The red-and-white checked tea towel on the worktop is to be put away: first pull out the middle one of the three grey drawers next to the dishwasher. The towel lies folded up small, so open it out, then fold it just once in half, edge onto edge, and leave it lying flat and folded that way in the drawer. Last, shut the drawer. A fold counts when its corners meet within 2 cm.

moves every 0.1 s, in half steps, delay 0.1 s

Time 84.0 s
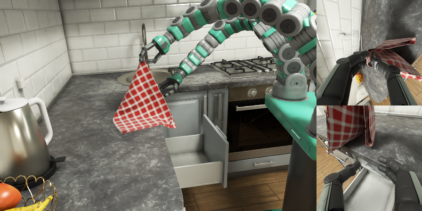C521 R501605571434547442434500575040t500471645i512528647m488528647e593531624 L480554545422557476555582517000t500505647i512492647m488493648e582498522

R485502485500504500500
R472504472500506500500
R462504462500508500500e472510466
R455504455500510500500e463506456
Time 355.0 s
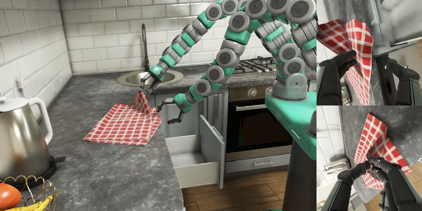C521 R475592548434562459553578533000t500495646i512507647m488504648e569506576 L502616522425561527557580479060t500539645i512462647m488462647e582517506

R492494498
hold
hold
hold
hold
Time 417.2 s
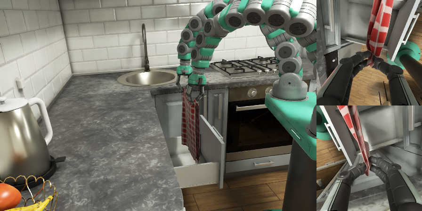C521 R532611602492600499401492511000t500493647i512506647m488505648e578499577 L539611549483598498595517527000t500509646i512496648m488495647e578506505

hold
hold
hold
hold
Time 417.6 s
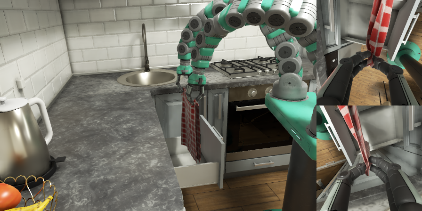C521 R532611602492600499401492511000t500493647i512506647m488505648e578499577 L539611549483598498595517527000t500509646i512496648m488495647e578506505

hold
hold
hold
hold
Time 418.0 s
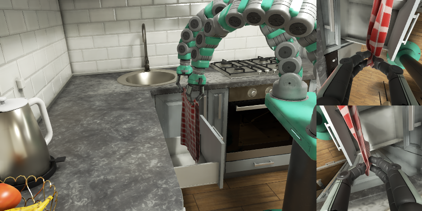C521 R532611602492600499401492511000t500493647i512506647m488505648e578499577 L539611549483598498595517527000t500509646i512496648m488495647e578506505

hold
hold
hold
hold
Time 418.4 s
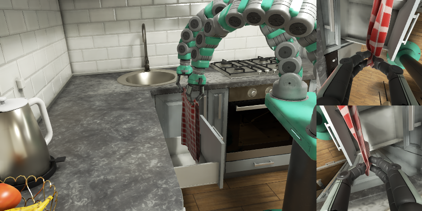C521 R532611602492600499401492511000t500493647i512506647m488505648e578499577 L539611549483598498595517527000t500509646i512496648m488495647e578506505

hold
hold
R506508502 L504506498500500498500
R514514503500502498500 L512514497
R526522502500502496500 L524522499500500498500
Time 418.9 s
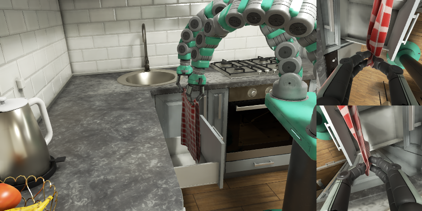C521 R533611602492600499401492511000t500493647i512506647m488505648e578500577 L540611549483599498595516527000t500509646i512496648m488495647e578507505

R536530504500502496500 L534530500500500496500
R540534506500502496500 L542534502500502494500
R540536506500502496500 L546538501500502494500
R544538505500500496500 L546538501500500494500
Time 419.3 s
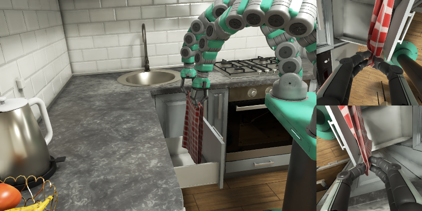C521 R540617603495600499401495512000t500493647i512506647m488505648e579501578 L546616549486599498595514527000t500509646i512496648m488495647e579508506

R546538505502500494500 L544538501500500494500
R542536506502502494500 L544538501500500494500e507512518
R542538506 L546540501500500494500
R544538503500502496500 L544540501500500494500
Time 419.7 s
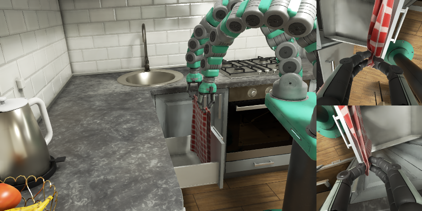C521 R550625605499600500401499513000t500493647i512506647m488505648e579505580 L557625551490599499596510527000t500509646i512496648m488495647e580512510

R540536504500500496500 L540538502
R524536503 L528536500
R514536501500502502500 L516536497500502502500
R498532498500502504500 L500532494498502504500
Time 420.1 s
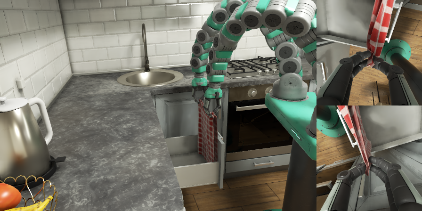C521 R557633605501600500401501513000t500493647i512506647m488505648e579509583 L564633552491600499596509527000t500509646i512496648m488495647e581515514

R482528497498500506500 L484526495498500508500
R470522498498500508500 L472522496499500510500
R466518498498500508500 L466520494499500510500
R462520496498500508500 L461522492498500508500
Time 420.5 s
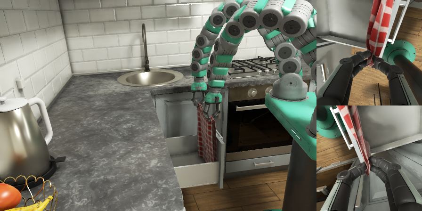C521 R554638605498600500401498513000t500493647i512506647m488505648e577512586 L561638551486599498595514527000t500509646i512496648m488495647e582517517

R460526494499500510500 L461526490498500508500
R460528494499500510500 L459528490499500510500
R462528496498500508500 L461528492499502510500
R470522498 L472522494498502506500
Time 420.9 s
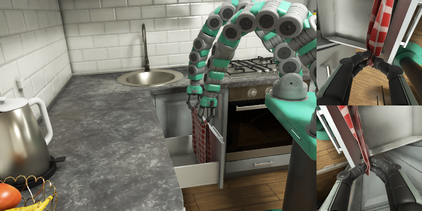C521 R545643604492600498401492513000t500493647i512506647m488505648e572517589 L552643550479598497594521527000t500509646i512496648m488495647e579522521

R480514497500500504500 L482516493498500504500e499510514
R488506499 L490508495
hold
R498500500498502502500 L500502496
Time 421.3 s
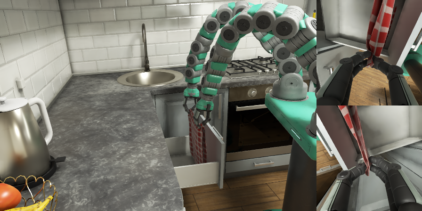C521 R541646603490600499401490512000t500493647i512506647m488505648e571519589 L548646550476597497593524526000t500509646i512496648m488495647e579523523

hold
hold
hold
R498502500
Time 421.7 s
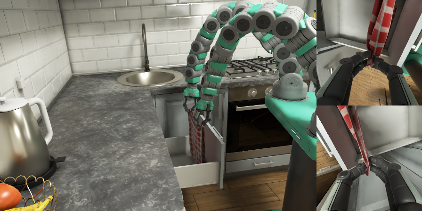C521 R541646603490599498401490513000t500493647i512506647m488505648e571519590 L548646550476597497593524526000t500509646i512496648m488495647e579523523

hold
hold
hold
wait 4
R490510499500500502500 L492512494
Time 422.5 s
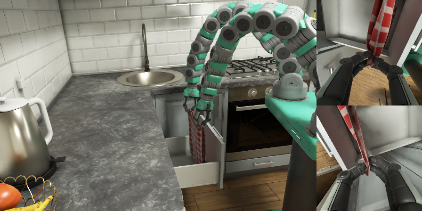C521 R541646603490599498401490513000t500493647i512506647m488505648e571519590 L548646550476597497593524526000t500509646i512496648m488495647e579523523

R478522497500500504500 L480524493498500502500
R464538496500500506500 L465540492498502504500
R450552495498500508500 L453552491498502506500
R442560493498500508500 L443562489498502506500
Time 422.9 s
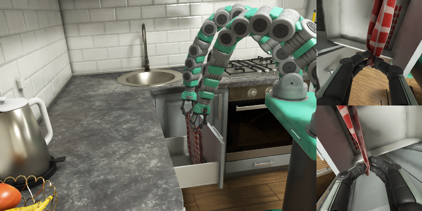C521 R534653602486599498402487512000t500493647i512506647m488505648e566526591 L541653549473596496593527526000t500509646i512496648m488495647e575530525

R440564493500500508500 L439566489498502508500
R436568494501500510500 L435568490499502510500
R432570494499500512500 L435572488499504510500
R434572494499500514500 L435572488499504510500
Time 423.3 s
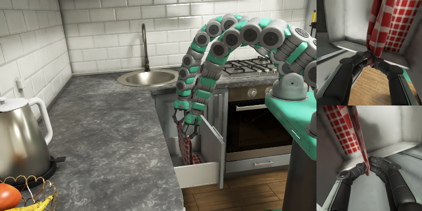C521 R520667600481598497402482512000t500493647i512506647m488505648e556541593 L527667547468595495592532524000t500509646i512496648m488495647e567544529

R430570494499498514500 L433574490499504510500
R432572494499498514500 L431572490499502510500
R434572494499500514500 L433572488497504510500
R436570494501500512500 L435570490497504510500
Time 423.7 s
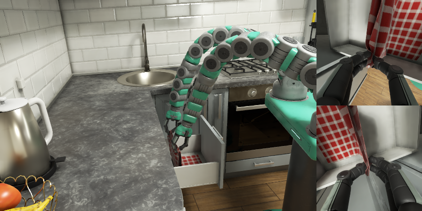C521 R507680599474597495404475510000t500493647i512506647m488505648e551553595 L514680545463593494590538522000t500509646i512496648m488495647e562556531

R436568496501500512500 L435570492499504510500
R440566497501500512500 L439566491500504508500
R444562499503500510500 L441564489498504506500
R446560497503500510500 L441562491498502506500
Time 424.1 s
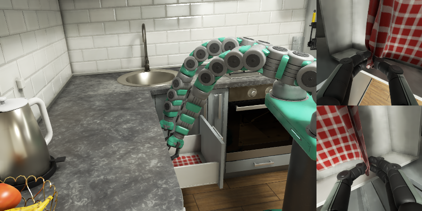C521 R494694597468595495406468509000t500493647i512506647m488505648e545570594 L501694544457590494588543520000t500509646i512496648m488495647e556573532

R444560497501500510500e479574491 L445562491498502506500
R446562497501500510500 L443560489498502506500
R446558495500500508500 L445562489498504506500
R448556497502500508500 L449558491
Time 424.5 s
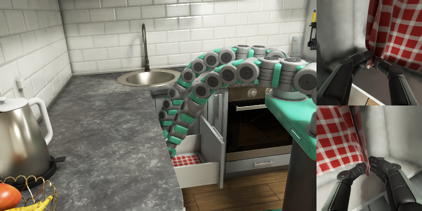C521 R481708595462593495407463508000t500493647i512506647m488505648e539590591 L488708542454588493587547517000t500509646i512496648m488495647e550592531

R454550499502500508500 L455552493500502504500
R462542500500500506500 L461544492500502504500
R470536502500500506500 L467538492500502504500
R474534501 L473534492
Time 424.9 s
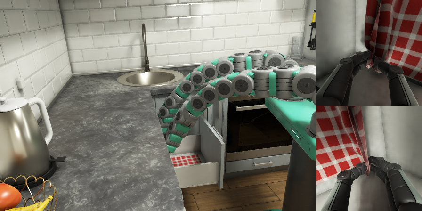C521 R473716594460591495409460507000t500493647i512506647m488505648e538600588 L480716541452588493586548517000t500509646i512496648m488495647e547603528

R478530501500500504500 L476528493500500504500
R484522503 L482524493
R492518502 L490518495
R494508504 L494508496
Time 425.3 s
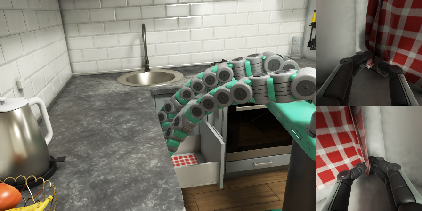C521 R469721593458591495409459506000t500493647i512506647m488505648e538609587 L476721540451587493585550517000t500509646i512496648m488495647e545611525

hold
R498500506
hold
Rt500514493 Li500511495
Rt500508495i500496497m500493496 L498502496t500493496i500505497m500504497
Rt500496498i500505499m500505498 Lt500503499i500493499m500494499
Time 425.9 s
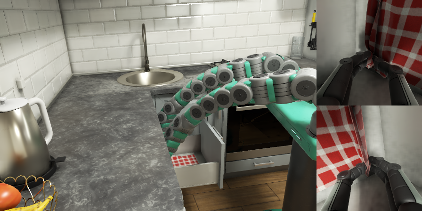C521 R468722593458591495409458506000t500492646i512507647m488505648e538611586 L475722540450587493585550517000t500509646i512496647m488495647e545613525

Rt500488499i500512500m500513499 Lt500510499i500486499m500487499
Rt500487499i500512500m500514499 Lt500511500i500485500m500487500
Rt500490500 Li500489500
Rt500497500m500504500 Lt500503500i500495500
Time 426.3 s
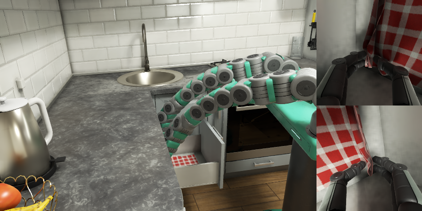C521 R468722594458591495409458506019t500481645i512517646m488517646e538611586 L475722540450587493585550517018t500519645i512484647m488483646e545613524

Ri500501500
hold
hold
R498500500500500502500 L498500500
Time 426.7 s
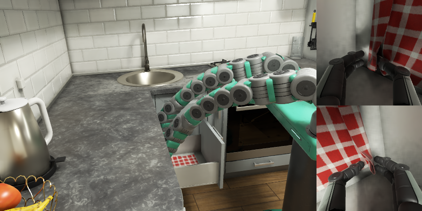C521 R468722594458590495409458506022t500480645i512519646m488519646e538611586 L475722540450587493585550517022t500520645i512481646m488481646e545613524

R494500498500498502500 L494500500
R492502498 L490502499
R490502499502498502500 L490502499500500502500
R488502499 L490502499
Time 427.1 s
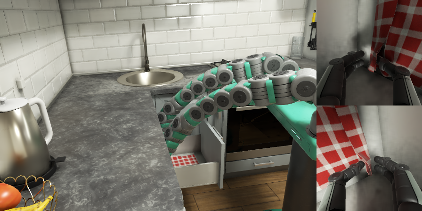C521 R466722594456590495410457505022t500480645i512519646m488519646e538612586 L473722540450586493585550517022t500520645i512481646m488481646e544614523

R492494498500498502500 L490496499
R494486498 L492486496500500502500
R500470500500500502500 L500468500
R506454500 L506454502
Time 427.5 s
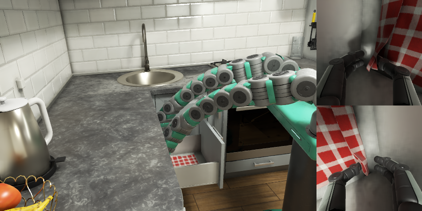C521 R465720593456589495410456504022t500480645i512519646m488519646e537611586 L472720539449586494584551517022t500520645i512481646m488481646e544613523

R516440503 L516440503
R532436504 L530434502
R546428505500500496500 L550432503498500496500
R565430508498502492500 L567430508500498494500
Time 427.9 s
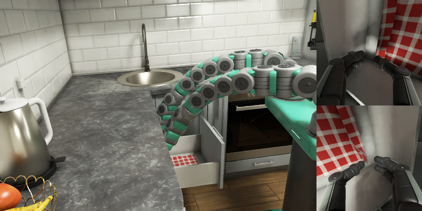C521 R470707594455589496411455504022t500480645i512519646m488519646e537596589 L477707540449586494584552516022t500520645i512481646m488481646e545599526

R577426510497504488500 L575424510502496492500
R585426511497506486500 L583426509501496490500
R582432505497504484500 L582432505501496490500
R578436505497504484500 L578436505501498490500
